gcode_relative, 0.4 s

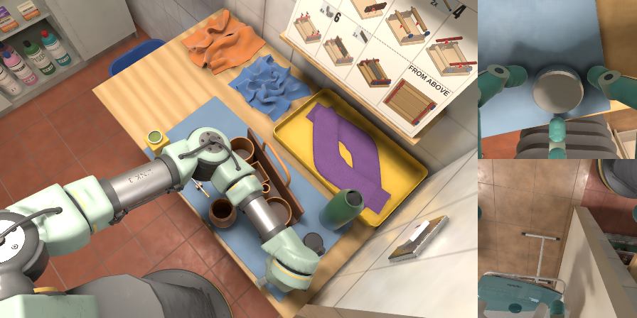R 381 -410 283, 0 0 -100, 0 100 0, 142, tips 0 -82 147, 71 41 147, -71 41 147. L 448 58 31, 0 0 -100, 57 -82 0, 64, tips 0 40 146, 35 -20 147, -35 -20 147. Base. Camera 331 43 891, 14 38 -92, 93 -36 0

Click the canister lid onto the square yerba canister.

T2 G91 G1 X0.0 Y-0.3 Z-0.3 A0.2 B0.2 C0.0 S37.2
T2 M100 (thumb) 0.0 -7.8 -1.9
T2 M100 (index) -9.4 5.5 -2.9
T2 M100 (middle) 9.6 5.6 -2.9
